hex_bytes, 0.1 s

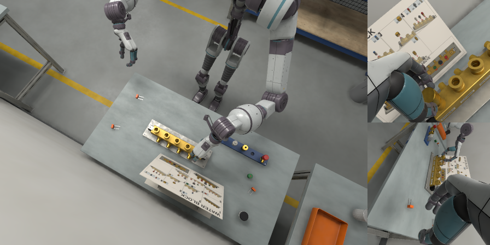R -318 1015 702, -35 86 -36, 72 0 -70, 48, tips 22 24 153, 30 92 155, 6 92 154. L 106 1104 177, 0 100 0, 66 0 75, 28, tips 22 -33 153, 35 -82 154, 9 -82 154. Camera 1219, 2 95 30, 100 -2 0

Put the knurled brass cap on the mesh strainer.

80080080080080080099380080080080080080080080080080580681C800800800E30800800800800800800800800800
